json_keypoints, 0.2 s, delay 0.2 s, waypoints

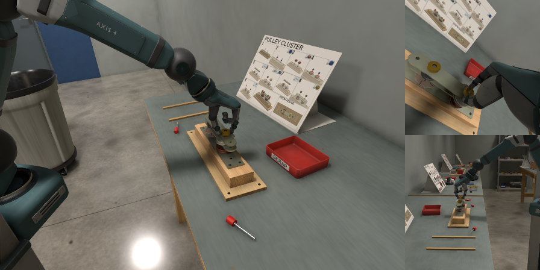R 324 -508 128, 0 1 -100, 43 -90 -1, 11, tips 15 28 124, 15 64 125, 6 45 63. Base. Camera -323 -593 505, 84 20 -51, 19 -98 -7
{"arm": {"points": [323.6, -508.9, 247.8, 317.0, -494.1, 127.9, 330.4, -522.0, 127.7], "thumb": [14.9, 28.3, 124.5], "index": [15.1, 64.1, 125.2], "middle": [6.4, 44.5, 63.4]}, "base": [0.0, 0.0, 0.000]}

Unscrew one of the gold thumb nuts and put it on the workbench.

{"arm": {"points": [323.5, -509.0, 248.0, 314.9, -491.1, 128.1, 331.5, -525.8, 127.9], "thumb": [14.9, 23.3, 124.5], "index": [15.1, 69.1, 125.2], "middle": [6.4, 44.4, 68.1]}, "base": [-0.2, 0.0, 0.000]}
